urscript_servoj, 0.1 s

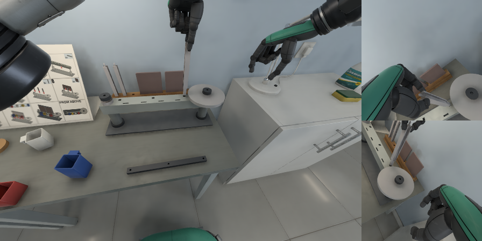R joints 73 56 -15 99 80 -100 -7, 553 -325 253, 0 0 -100, 83 55 0, 29, tips 15 16 124, 15 77 126, 6 44 74, -10 40 66, -22 39 60. L joints 121 -3 -69 61 59 -98 59, 618 -94 312, 0 0 -100, -100 -3 0, 4, tips 15 -32 124, 16 -58 125, 7 -45 63, -10 -43 56, -22 -42 51. Torso joints 125. Base. Head -8 30. Camera 215 -13 416, 68 -12 -73, -13 -99 4
servoj([1.2727, 0.9841, -0.2580, 1.7283, 1.3895, -1.7376, -0.1285]) # right
rq_move(178) # right
set_thumb([0.015, 0.016, 0.124]) # right
set_index([0.015, 0.077, 0.126]) # right
set_middle([0.006, 0.044, 0.074]) # right
set_ring([-0.010, 0.040, 0.066]) # right
set_little([-0.022, 0.039, 0.060]) # right
servoj([2.1142, -0.0441, -1.1988, 1.0703, 1.0280, -1.7110, 1.0228]) # left
rq_move(245) # left
set_thumb([0.015, -0.032, 0.124]) # left
set_index([0.016, -0.058, 0.125]) # left
set_middle([0.007, -0.045, 0.063]) # left
set_ring([-0.010, -0.043, 0.056]) # left
set_little([-0.022, -0.042, 0.051]) # left
set_torso([0.125])
set_base([0.000, 0.000, 0.0000])
set_head([-0.1388, 0.5239])

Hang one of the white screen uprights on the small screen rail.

servoj([1.2709, 0.9840, -0.2583, 1.7280, 1.3890, -1.7362, -0.1291]) # right
set_index([0.015, 0.078, 0.126]) # right
set_middle([0.006, 0.043, 0.074]) # right
set_little([-0.021, 0.039, 0.059]) # right
servoj([2.1140, -0.0422, -1.2046, 1.0698, 1.0319, -1.7060, 1.0235]) # left
rq_move(255) # left
set_thumb([0.018, -0.051, 0.118]) # left
set_index([0.019, -0.040, 0.118]) # left
set_ring([-0.010, -0.043, 0.055]) # left
set_little([-0.021, -0.041, 0.052]) # left
set_base([0.000, 0.000, -0.0001])
